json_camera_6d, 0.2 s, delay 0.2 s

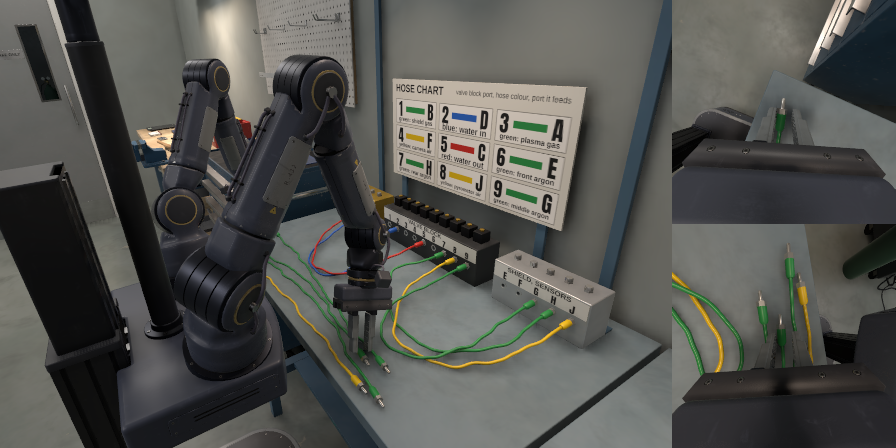R 50 242 800, -5 100 -1, -91 -5 -42, 22. L -316 44 1335, -19 78 60, 67 -35 66, 22. Base. Camera 575, -7 -91 -41
{"right": {"position": [0.050, 0.242, 0.800], "rotation": [0.417, 0.012, -0.909, -0.908, -0.046, -0.417], "gripper": 0.022}, "left": {"position": [-0.316, 0.044, 1.335], "rotation": [-0.720, -0.527, 0.452, 0.667, -0.346, 0.660], "gripper": 0.022}, "base": [0.000, 0.000, 0.000]}

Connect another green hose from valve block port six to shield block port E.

{"right": {"position": [0.049, 0.248, 0.801], "rotation": [0.416, 0.012, -0.909, -0.908, -0.044, -0.417], "gripper": 0.022}, "left": {"position": [-0.305, 0.046, 1.335], "rotation": [-0.721, -0.526, 0.451, 0.667, -0.346, 0.660], "gripper": 0.022}, "base": [0.000, 0.000, 0.000]}
